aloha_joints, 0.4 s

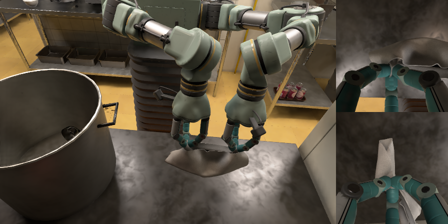R joints 108 -15 -109 40 -100 98 76, 614 115 255, 20 0 -98, -59 80 -12, 0, tips 0 -9 146, 6 2 146, -6 5 146. L joints 109 36 -102 81 -114 100 -46, 614 243 255, 20 0 -98, 52 -85 10, 0, tips 0 8 147, 8 -5 147, -5 -4 146. Torso joints 445. Camera 960 82 693, -72 -4 -70, -9 100 3
[1.898, 0.629, -1.786, 1.405, -1.991, 1.747, -0.795, 0.00, 0.000, 0.008, 0.147, 0.008, -0.005, 0.147, -0.005, -0.004, 0.146, 1.890, -0.269, -1.895, 0.703, -1.748, 1.713, 1.327, 0.00, 0.000, -0.009, 0.146, 0.006, 0.002, 0.146, -0.006, 0.005, 0.146, 0.445]

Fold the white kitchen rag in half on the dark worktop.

[1.951, 0.615, -1.879, 1.403, -1.849, 2.015, -0.949, 0.30, 0.000, -0.022, 0.125, -0.027, 0.016, 0.113, 0.029, 0.017, 0.112, 1.890, -0.277, -1.897, 0.684, -1.624, 2.003, 1.168, 0.29, 0.000, 0.021, 0.125, -0.028, -0.016, 0.112, 0.028, -0.016, 0.113, 0.445]
